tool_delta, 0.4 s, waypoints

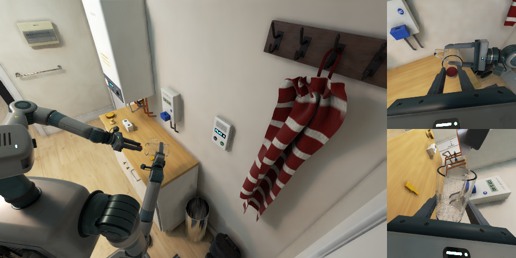R -207 899 853, -10 15 98, 39 -90 17, 79. L -320 825 795, 70 64 31, 41 0 -91, 36. Camera 1099, 2 64 77, 100 -3 0

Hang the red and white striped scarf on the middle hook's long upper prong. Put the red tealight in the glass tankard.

R501501499499500499490 L509503545500500500492
